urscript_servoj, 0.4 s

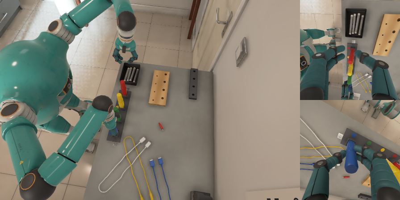R joints 128 76 -80 121 107 -89 -46, 438 -168 113, 0 0 -100, -49 87 0, 16, tips 0 -16 144, 12 17 146, -12 16 146. L joints 141 68 -78 103 -56 102 70, 439 140 224, -13 0 -99, 99 0 -13, 24, tips 0 21 145, 12 -20 146, -12 -20 146. Torso joints 331. Base. Camera 639 -433 948, -6 46 -89, 99 15 2
servoj([2.2420, 1.3212, -1.3918, 2.1094, 1.8730, -1.5452, -0.8025]) # right
rq_move(223) # right
set_thumb([0.000, -0.016, 0.144]) # right
set_index([0.012, 0.017, 0.146]) # right
set_middle([-0.012, 0.016, 0.146]) # right
servoj([2.4538, 1.1902, -1.3612, 1.8049, -0.9823, 1.7885, 1.2259]) # left
rq_move(206) # left
set_thumb([0.000, 0.021, 0.145]) # left
set_index([0.012, -0.020, 0.146]) # left
set_middle([-0.012, -0.020, 0.146]) # left
set_torso([0.331])
set_base([0.000, 0.000, 0.0000])

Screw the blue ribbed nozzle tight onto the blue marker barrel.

servoj([2.2927, 1.3308, -1.4518, 2.1174, 1.8915, -1.5144, 0.0195]) # right
rq_move(253) # right
set_thumb([0.000, 0.005, 0.134]) # right
set_index([0.012, -0.001, 0.139]) # right
set_middle([-0.012, -0.001, 0.139]) # right
servoj([2.4571, 1.1901, -1.3598, 1.8034, -0.9808, 1.7912, 1.2267]) # left
rq_move(207) # left
set_index([0.012, -0.019, 0.146]) # left
set_middle([-0.012, -0.020, 0.147]) # left
set_torso([0.329])
